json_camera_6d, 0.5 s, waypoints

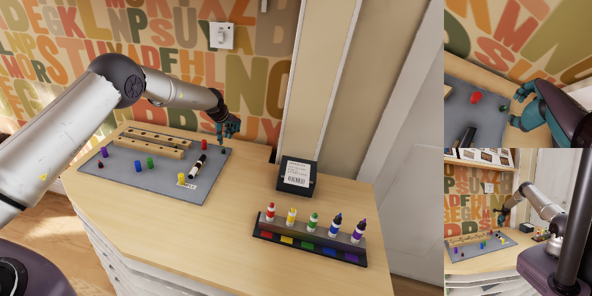R 10 -39 992, -1 81 59, 52 -50 69, 35, tips 15 22 125, 24 71 125, 7 72 125, -10 40 66, -21 39 59. Base. Camera 643, 0 -80 -59
{"arm": {"position": [0.010, -0.039, 0.992], "rotation": [-0.856, -0.310, 0.413, 0.516, -0.504, 0.693], "gripper": 0.035, "thumb": [0.015, 0.022, 0.125], "index": [0.024, 0.071, 0.125], "middle": [0.007, 0.072, 0.125], "ring": [-0.010, 0.040, 0.066], "little": [-0.021, 0.039, 0.059]}, "base": [0.000, 0.000, 0.000]}

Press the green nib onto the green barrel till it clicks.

{"arm": {"position": [0.005, -0.032, 1.006], "rotation": [-0.863, -0.307, 0.402, 0.505, -0.510, 0.696], "gripper": 0.034, "thumb": [0.016, 0.022, 0.125], "index": [0.024, 0.072, 0.125], "middle": [0.007, 0.072, 0.125], "ring": [-0.010, 0.040, 0.065], "little": [-0.021, 0.039, 0.060]}, "base": [0.000, 0.000, 0.000]}
